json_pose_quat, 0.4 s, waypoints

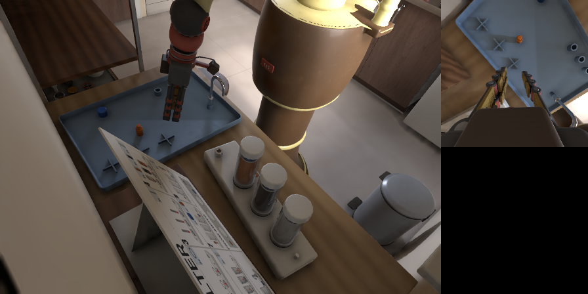R 592 33 139, 15 -10 -98, -56 -83 0, 36. Base. Camera 873 583 720, -42 -48 -77, -81 58 8
{"arm": {"position": [0.592, 0.033, 0.139], "rotation": [0.026, 0.953, -0.291, 0.085], "gripper": 0.036}, "base": [0.000, 0.000, 0.000]}

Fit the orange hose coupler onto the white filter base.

{"arm": {"position": [0.659, -0.045, 0.068], "rotation": [0.009, 0.991, -0.061, 0.120]}}
